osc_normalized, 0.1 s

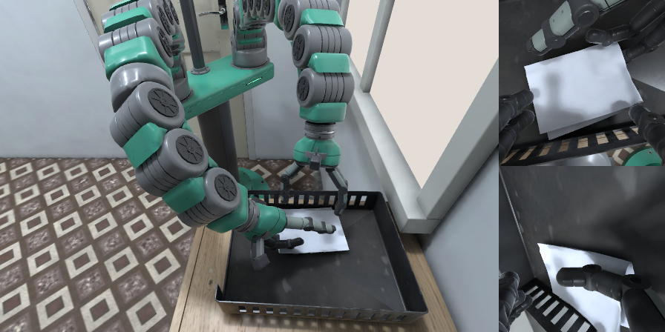R 795 -344 839, 34 56 -76, -59 -50 -64, 67, tips 0 -75 146, 12 -13 126, -12 31 146. L 771 -268 875, 23 -31 -92, -87 -48 -5, 98, tips 0 58 146, 12 -57 147, -12 -57 147. Camera 963 -591 1326, -57 46 -68, 68 73 -7

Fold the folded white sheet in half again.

[0.000, 0.000, 0.000, 0.000, 0.000, 0.000, -0.06, 0.000, 0.000, 0.000, 0.000, 0.000, 0.000, 0.000, 0.000, 0.000, -0.014, 0.002, -0.013, 0.007, 0.003, 0.043, -0.57, 0.000, 0.000, 0.000, 0.000, 0.000, 0.000, 0.000, 0.000, 0.000]
